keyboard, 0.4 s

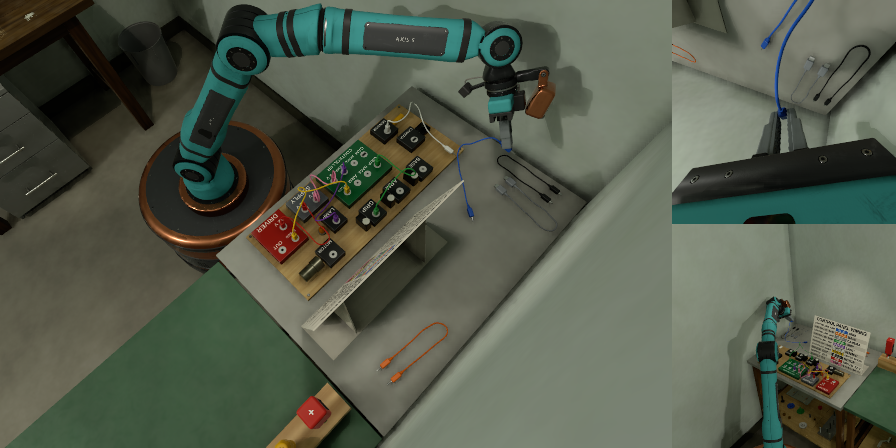R 347 838 600, 24 81 -53, 39 42 82, 11. Camera 1019, -6 90 43, 100 7 0

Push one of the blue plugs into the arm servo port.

> a31 f18 w8 k1 q7 j13 x11
